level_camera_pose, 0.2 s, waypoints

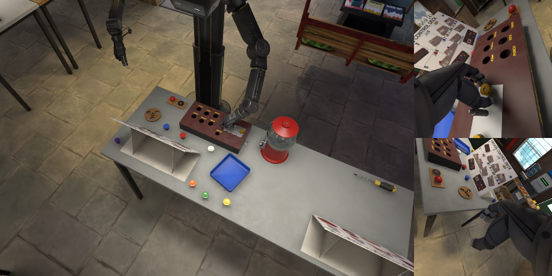R -489 1077 1236, 0 100 0, 21 0 -98, 50, tips 13 8 104, 20 71 106, 5 71 105, -8 34 56, -18 33 50. L 121 1215 858, -2 100 0, 99 2 13, 33, tips 12 -16 105, 20 -61 105, 5 -62 105, -8 -34 55, -18 -33 48. Base. Camera 2090, 0 84 54, 100 0 0
R378769559500600500521500402050t500500500i500500500m500500500r500500500l500500500 L530804464498600500599502513033t500500500i500500500m500500500r500500500l500500500 B500500500

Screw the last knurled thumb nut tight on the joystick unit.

Rt500499501 L530804464499600499593501536031t500499500m500501500l500500501
